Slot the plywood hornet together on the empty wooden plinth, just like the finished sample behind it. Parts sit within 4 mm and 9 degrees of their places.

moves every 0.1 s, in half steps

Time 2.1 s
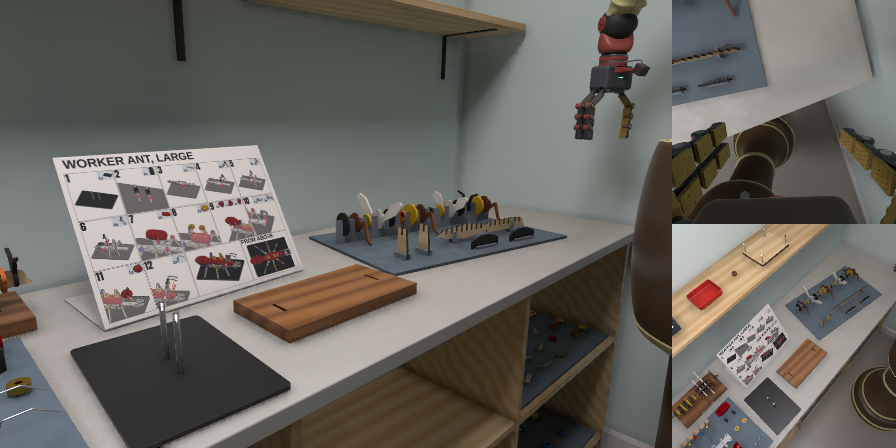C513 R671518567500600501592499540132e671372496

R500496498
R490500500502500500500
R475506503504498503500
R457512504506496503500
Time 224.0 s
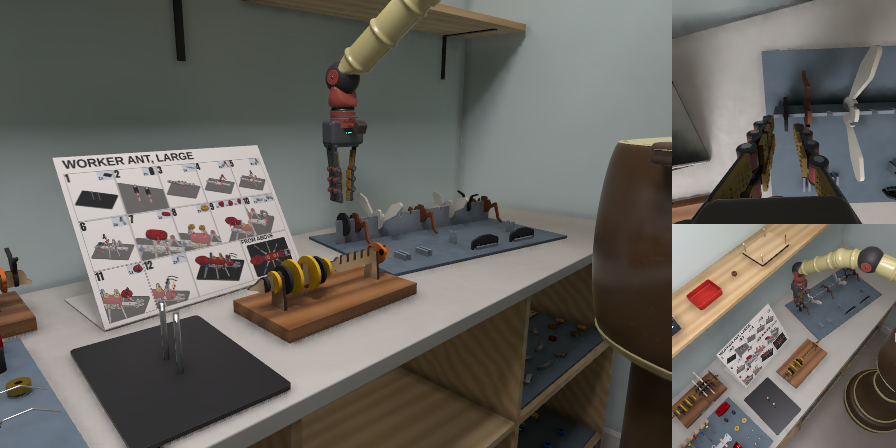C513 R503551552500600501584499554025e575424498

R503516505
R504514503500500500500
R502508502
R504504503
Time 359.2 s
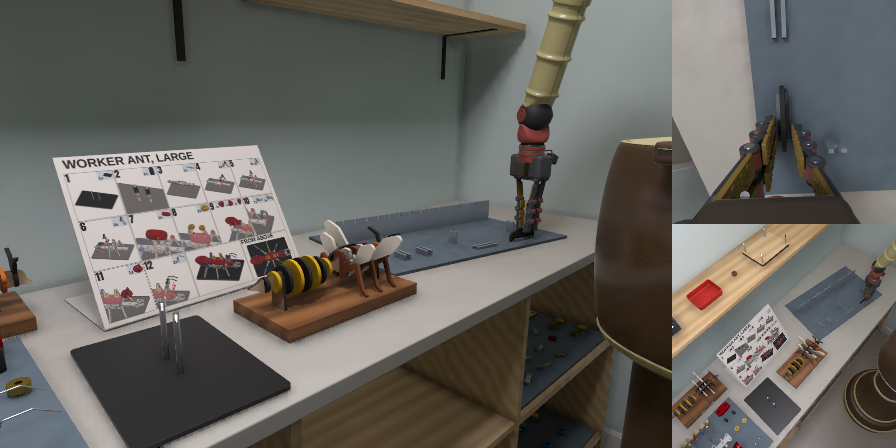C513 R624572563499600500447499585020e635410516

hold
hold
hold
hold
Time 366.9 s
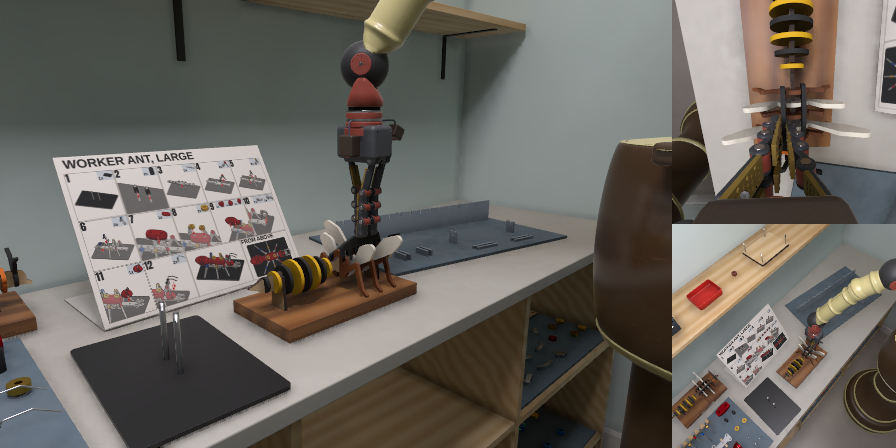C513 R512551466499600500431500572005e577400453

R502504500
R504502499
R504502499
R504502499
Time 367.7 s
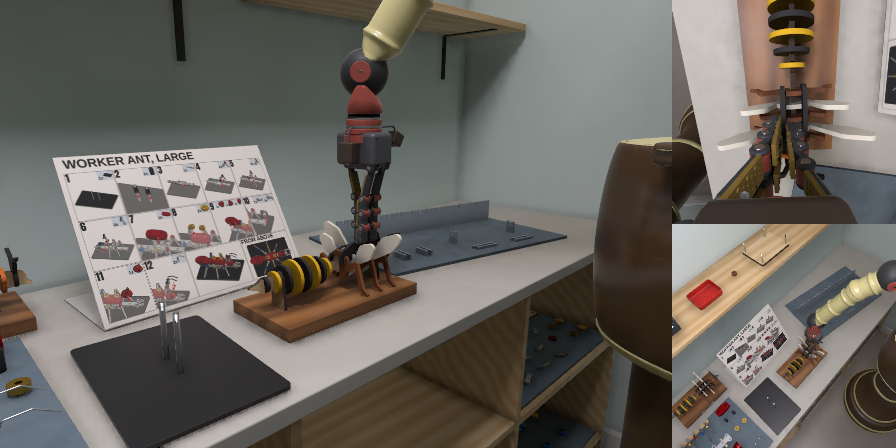C513 R512554467499600500431500572005e576402454

R502496498
hold
hold
hold
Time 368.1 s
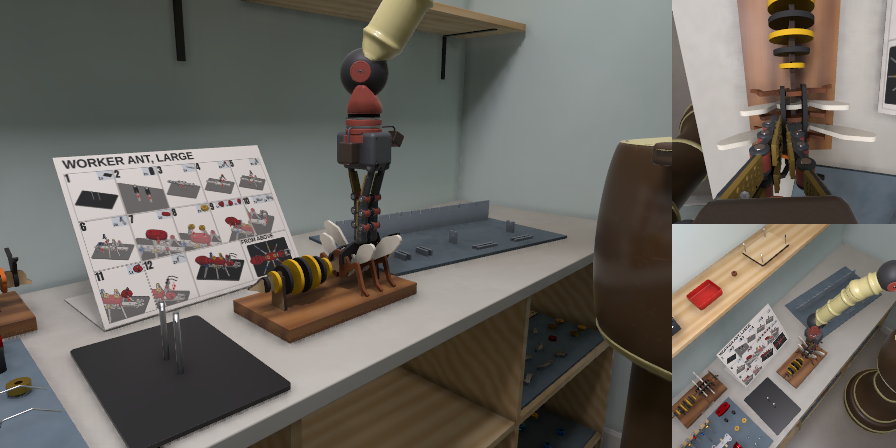C513 R512554467499600499431500572005e576402454

hold
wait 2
R504496499500500502500
R504496499499500504500
R504498499497500504500
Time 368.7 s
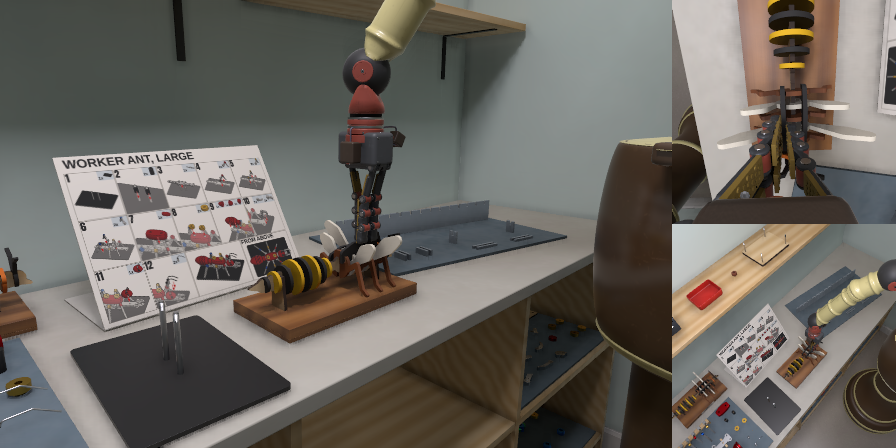C513 R512554467498600499431499572005e576402454

R502498498497500504500
R502498498497500504500
R502498498497500504500
R502498498497500504500
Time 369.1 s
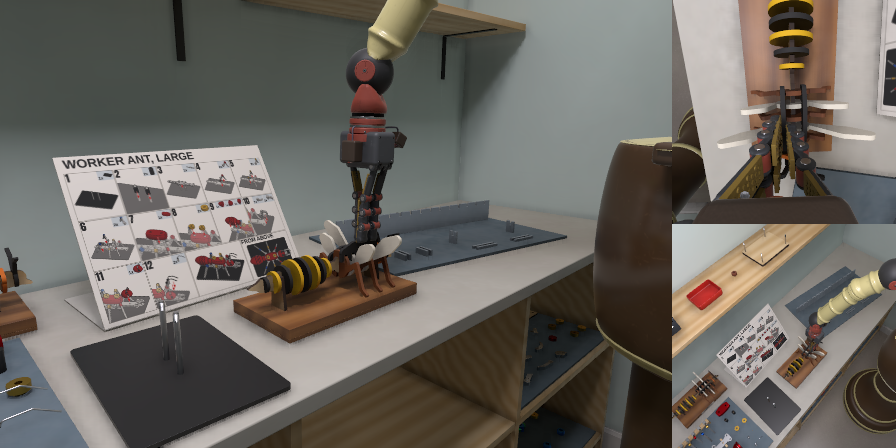C513 R512554467496600497431499573005e577401454

R504498499495500505500
hold
R502496498500500500500
hold
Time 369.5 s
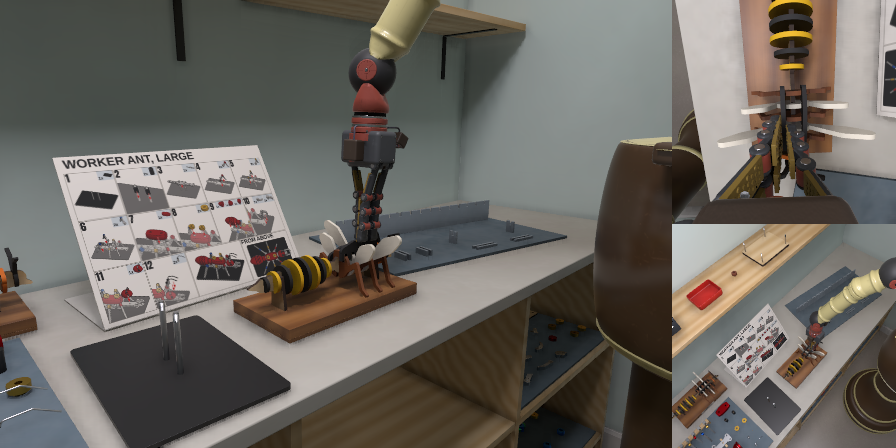C513 R512554467495600496431499573005e578401455

R500498498500500500500
hold
hold
hold
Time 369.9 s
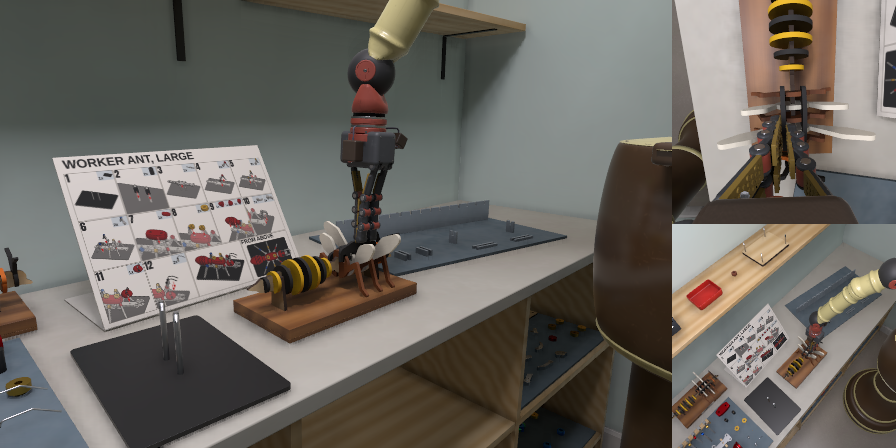C513 R512554466494600496431499573005e578401455

hold
R502496498500500502500
R503498496
R505496497
hold
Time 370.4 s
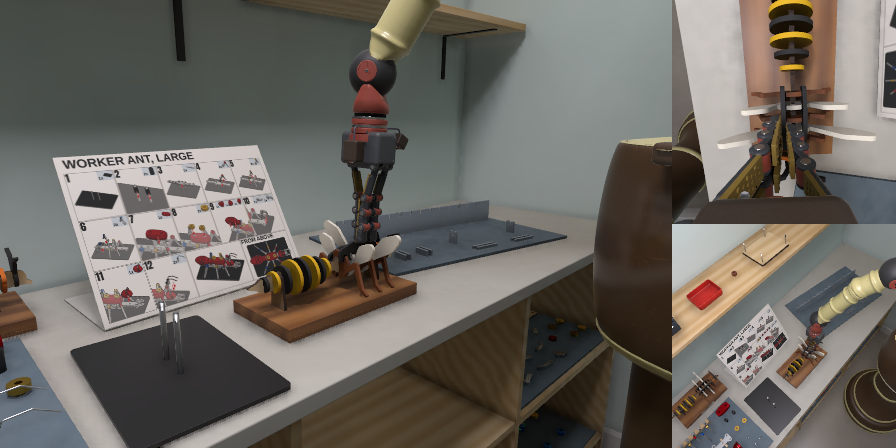C513 R512554466494600496431499573005e578401455

hold
R504496499498500502500
hold
R504496499497500504500
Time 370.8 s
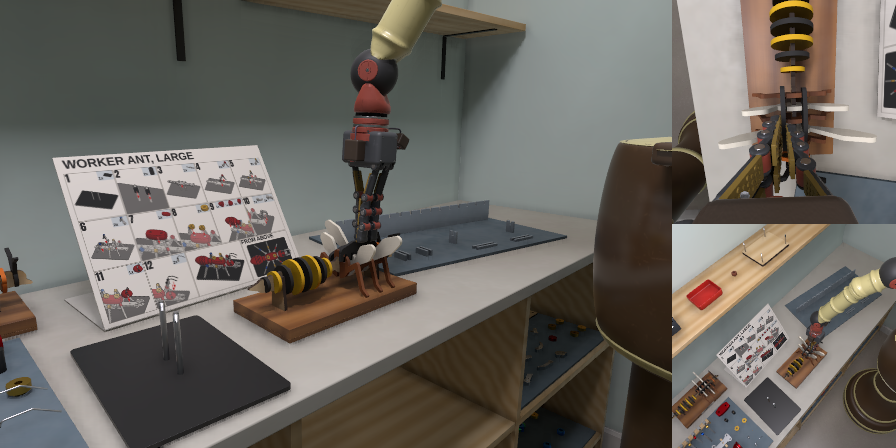C513 R512554466493600494431499573005e578401455

hold
R504498499497500504500
hold
hold
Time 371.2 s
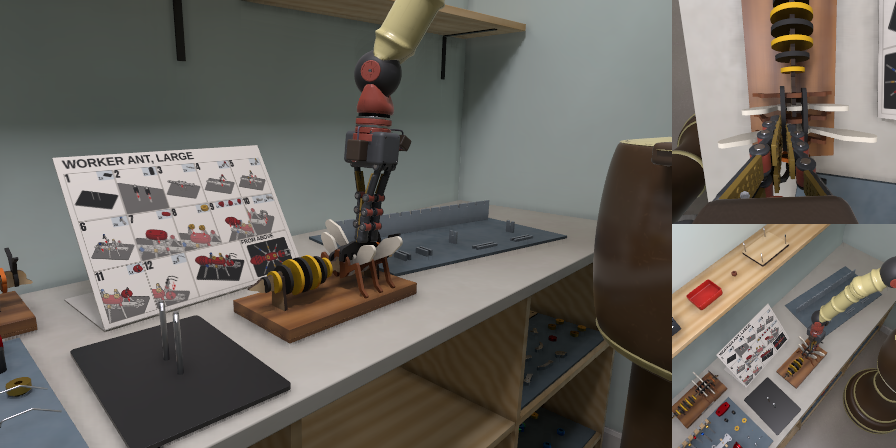C513 R512554466491599493431499573005e579400456

hold
hold
R502496500
hold
R502498500
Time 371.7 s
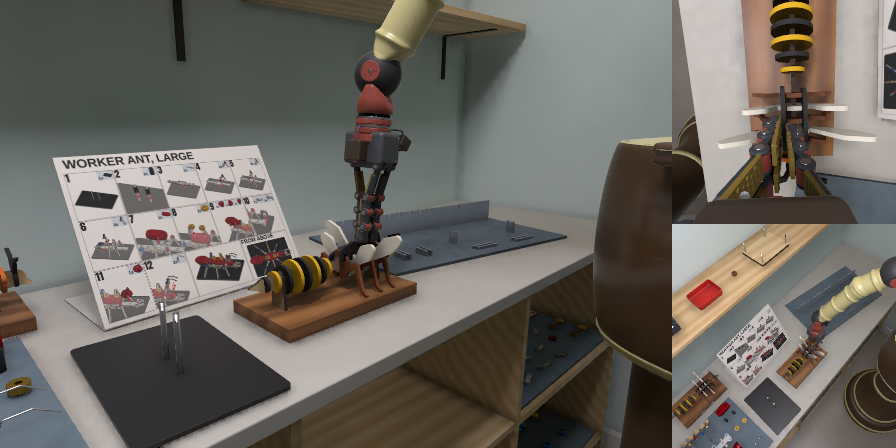C513 R512554466491599493431499573005e579401456

R502500500
hold
R504500501
hold
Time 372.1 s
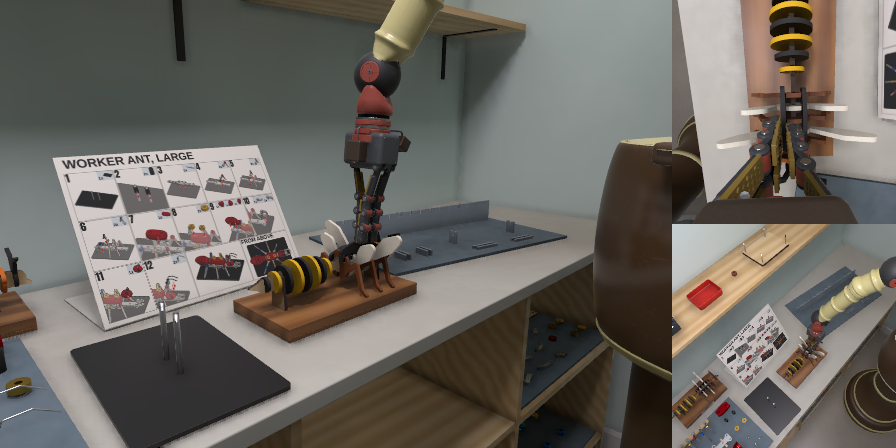C513 R512554467491599493431499573005e579401456

R502502500
R502496498
R502496498
hold
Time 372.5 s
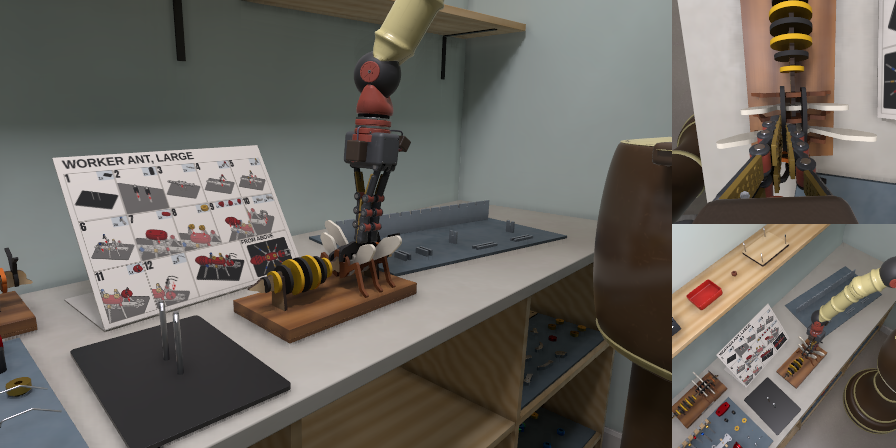C513 R512554467491599493431499573005e579401456

hold
hold
hold
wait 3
R504496499
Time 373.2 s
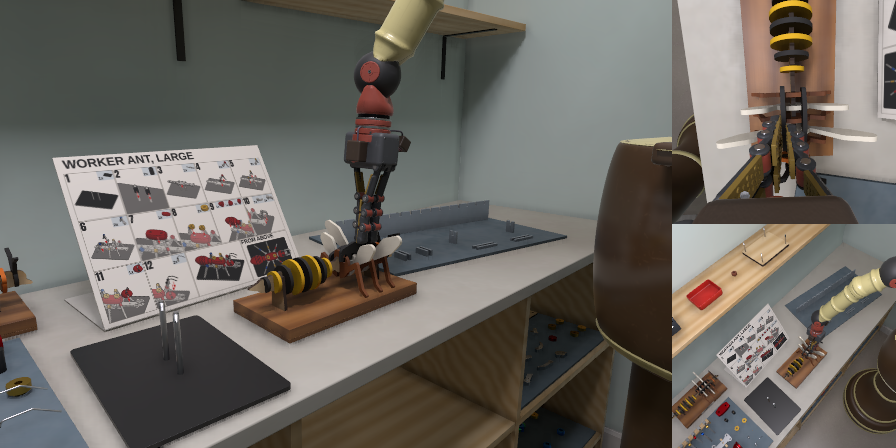C513 R512554467491599493431499573005e579401456

hold
hold
R502496498
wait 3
R500496498
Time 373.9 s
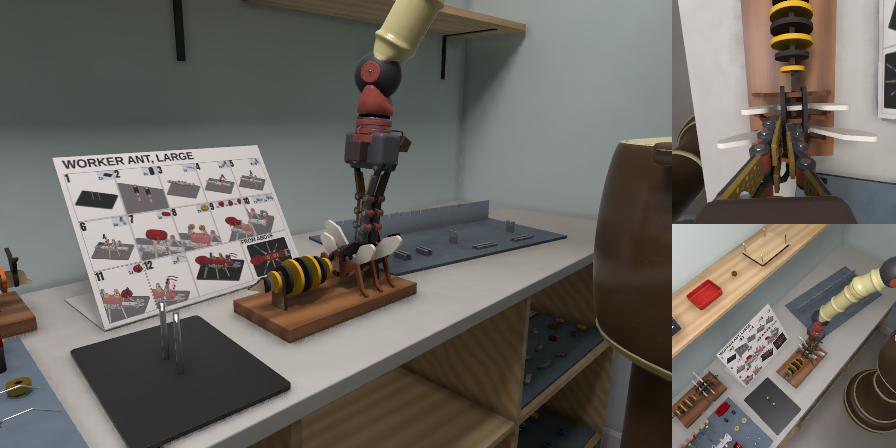C513 R512554467491599493431499573005e579401456

hold
R502498498
hold
hold
